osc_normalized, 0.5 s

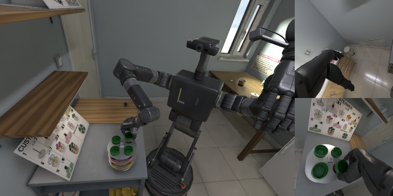R 438 -186 189, 0 0 -100, 11 -99 0, 29, tips 15 16 125, 15 74 126, 7 45 63, -10 42 56, -22 42 51. L 421 246 579, 0 0 -100, -100 0 0, 96, tips 15 12 123, 21 -106 124, 4 -106 125, -13 -107 122, -28 -104 102. Base. Camera 823 132 783, -72 -42 -56, -55 83 9

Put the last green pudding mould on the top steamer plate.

[-0.012, -0.011, -0.001, 0.000, 0.000, 0.000, 0.72, 0.000, 0.000, 0.000, 0.000, 0.000, 0.000, 0.000, 0.000, 0.000, 0.000, 0.000, 0.000, 0.000, 0.000, 0.000, 0.000, 0.001, 0.000, 0.000, 0.000, 0.000, -1.00, 0.000, 0.000, 0.000, 0.000, 0.000, 0.000, 0.000, 0.000, 0.000, 0.000, 0.000, 0.000, 0.000, 0.000, 0.000, 0.000, 0.000, 0.000]
